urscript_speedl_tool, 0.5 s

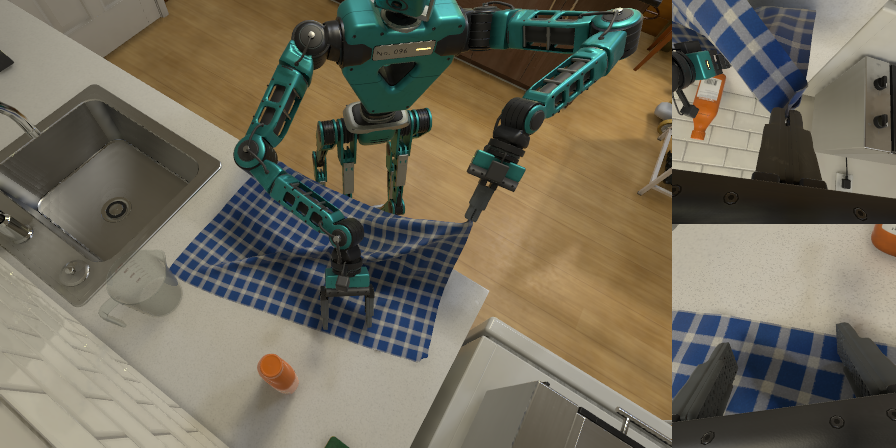R 60 902 208, 4 67 -74, -100 0 -5, 88. L 308 701 383, -33 67 -66, 90 0 -45, 2. Camera 933, 3 89 45, 100 -4 0

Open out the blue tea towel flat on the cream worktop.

speedl(in_tool([0.028, 0.026, 0.069, -0.16, 0.11, 0.13]), a=5) # right
rq_move(15) # right
speedl(in_tool([0.085, 0.040, 0.087, 0.01, 0.05, 0.01]), a=5) # left
rq_move(243) # left
